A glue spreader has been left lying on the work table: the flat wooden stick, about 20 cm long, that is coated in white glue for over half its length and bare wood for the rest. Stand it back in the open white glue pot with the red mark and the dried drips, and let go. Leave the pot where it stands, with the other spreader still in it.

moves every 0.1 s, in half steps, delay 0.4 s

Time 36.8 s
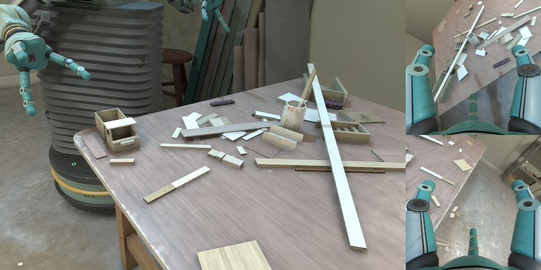C529 R422551391565538434428503431142t500418647i571541647m429541647e336549478 L525526541548547426413512452142t500582647i571459647m429459647e480525647

R498498501 L498498501
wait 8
R503498496t500501500i499500500m501500500
R521500477505502504500t500509500i492496500m508496500
R546504451510504510500t500512500i490494500m510494500
R576504428520508519500t500511500i491494500m509494500
R597506416525512525500t500508499i491495499m509495499
R609502416532514528500t500506500i491495500m509495500
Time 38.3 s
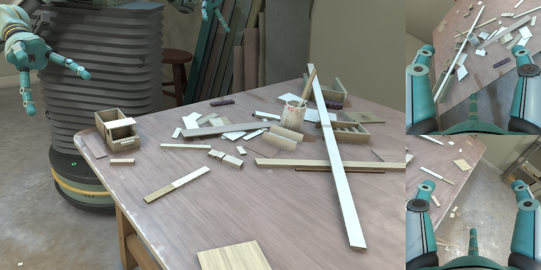C529 R423551391565538434428503431142t500419647i570540647m430540647e337549476 L525526541548547426413512452142t500582647i571459647m429459647e480525647

R615502422534518529500t500505500i491495500m509495500
R620506431538520527500t500506500i490494500m510494500
